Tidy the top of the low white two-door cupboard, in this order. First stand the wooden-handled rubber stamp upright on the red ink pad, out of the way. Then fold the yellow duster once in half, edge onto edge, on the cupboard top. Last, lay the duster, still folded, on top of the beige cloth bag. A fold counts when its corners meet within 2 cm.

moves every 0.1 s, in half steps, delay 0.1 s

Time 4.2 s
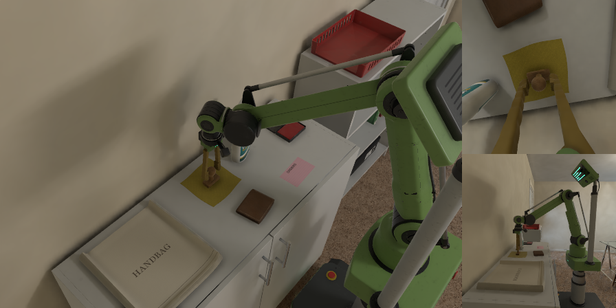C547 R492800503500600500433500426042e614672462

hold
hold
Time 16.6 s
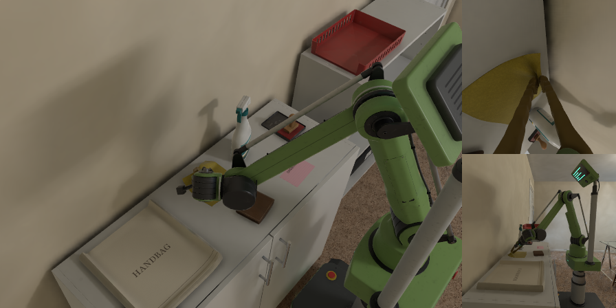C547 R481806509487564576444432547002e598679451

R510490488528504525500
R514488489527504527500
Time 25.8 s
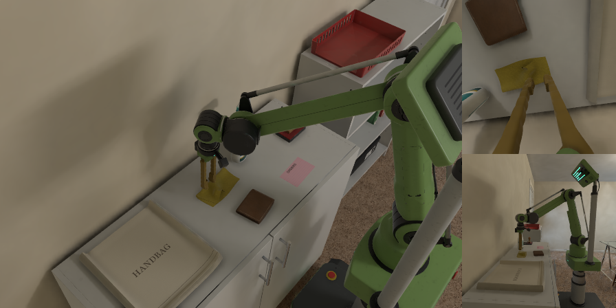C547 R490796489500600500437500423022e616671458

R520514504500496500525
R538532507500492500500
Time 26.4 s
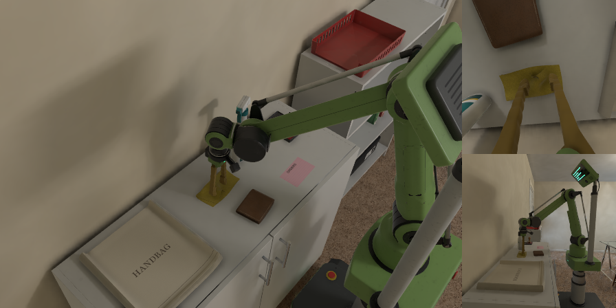C547 R499806491499600500442500418047e618671458

R506530500
R502528499500500500505
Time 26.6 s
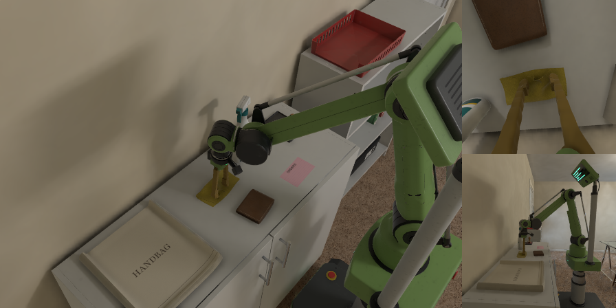C547 R500809491500600500443500418047e617671459

R499516498
R499504496500500500514
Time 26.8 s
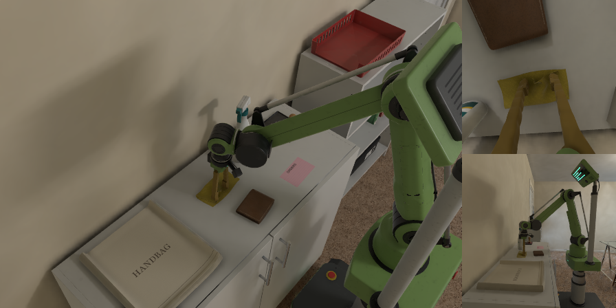C547 R500811491499600500443500418048e615672459

R497506495
R498506493500500500514
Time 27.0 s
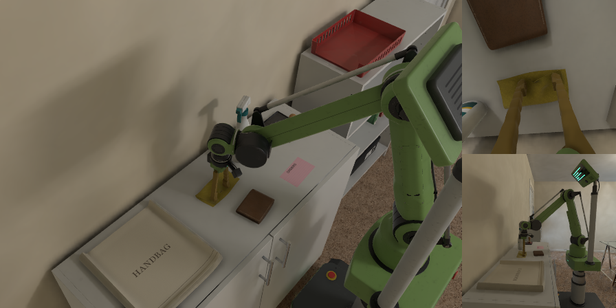C547 R500812491500600500443500418060e615672459

R496506493
R497506491
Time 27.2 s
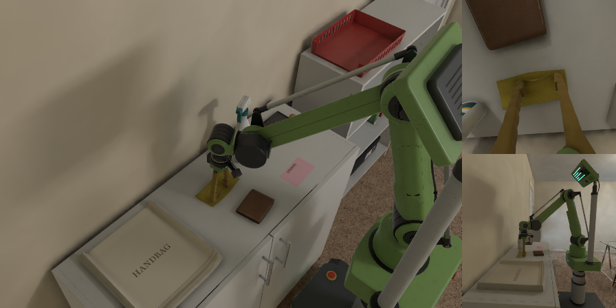C547 R499812490500600500443500418068e615672459

R498506493
R498502493
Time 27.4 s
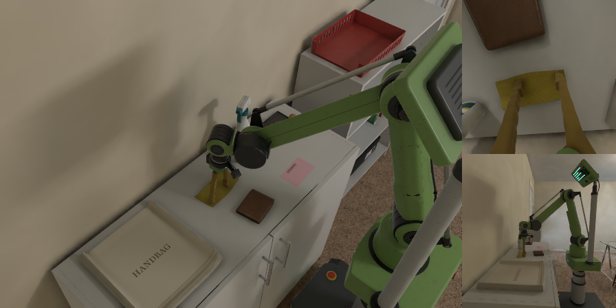C547 R499812490500600500443500418069e614672459

R495482494
R491462495500500500490
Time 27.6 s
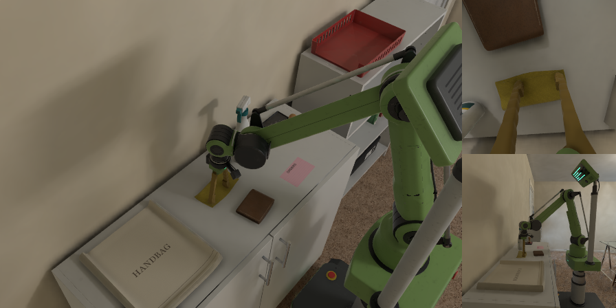C547 R499812490500600500443500418070e614672459

R476448491500500500460
R458448486500500500460
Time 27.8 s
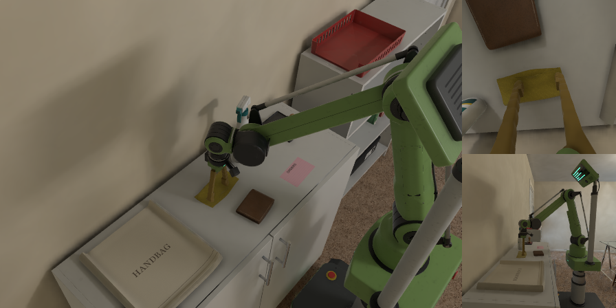C547 R497807489500600500443500418070e616671459

R456460485502500501460
R468474488502500501460
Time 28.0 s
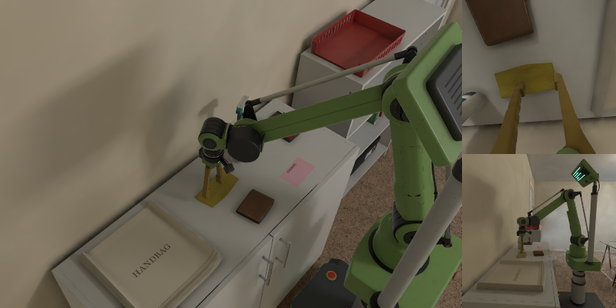C547 R492802488500600500443500418060e615671458

R483486493499500502466
R495494496
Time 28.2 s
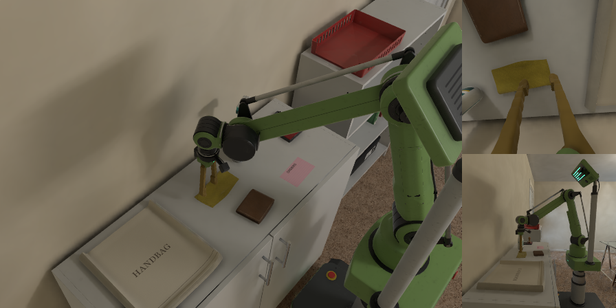C547 R489800487500600500443500418042e614672458

hold
hold
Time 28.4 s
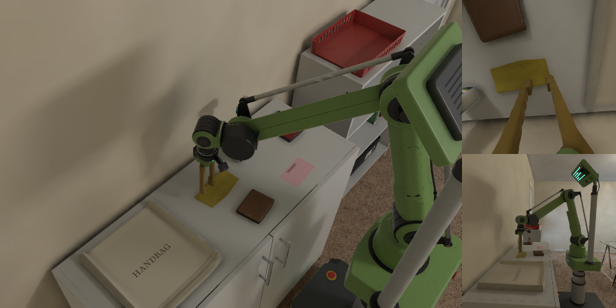C547 R489800487500600500443500418024e614672458

hold
hold
hold
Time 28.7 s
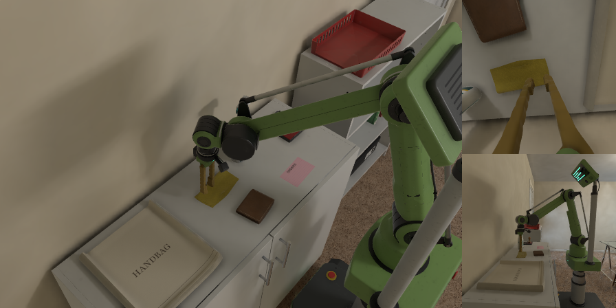C547 R489800487499600500443500418022e614672458

R510516486
R519534472
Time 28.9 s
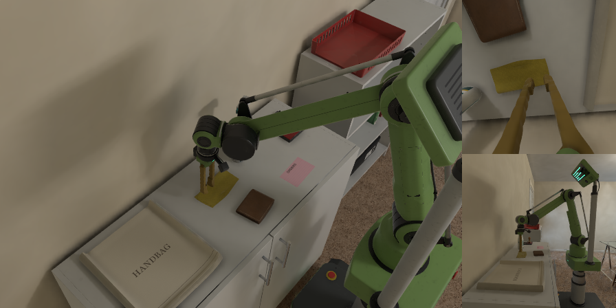C547 R489800486499600500443499418022e614672458

R517540472
R512536481
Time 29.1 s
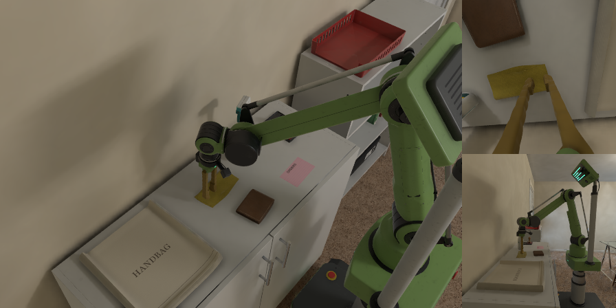C547 R491805483499600500443500418022e614672457

R507534490
R504528493501500498489
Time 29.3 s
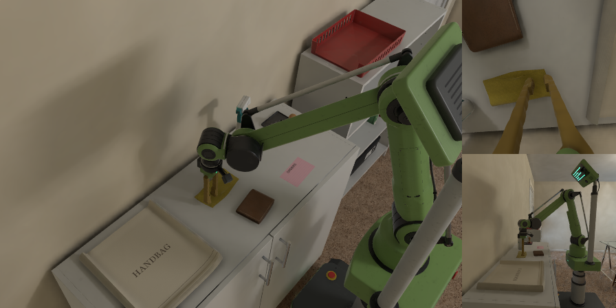C547 R492809482499600500443500418022e613672457

R501516496
R499504496500500500478
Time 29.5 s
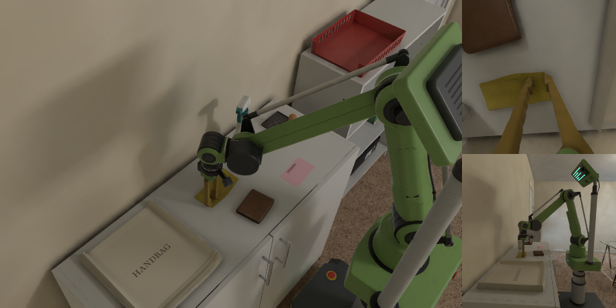C547 R492811481500600500443500418022e611673457

hold
R499502496
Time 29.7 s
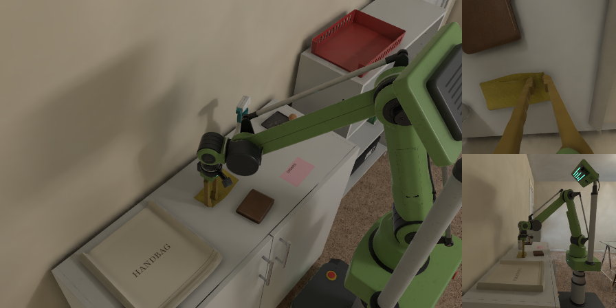C547 R492811481500600500443500418014e611673457

hold
R499502496
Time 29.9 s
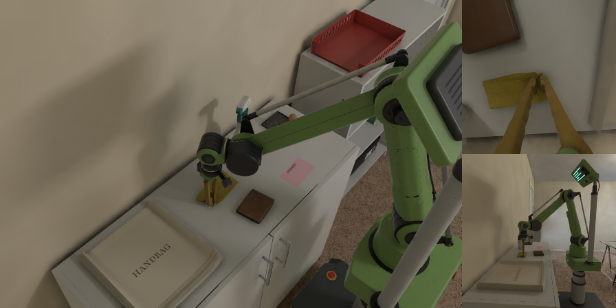C547 R492811481500600500443500418003e611673457

hold
hold
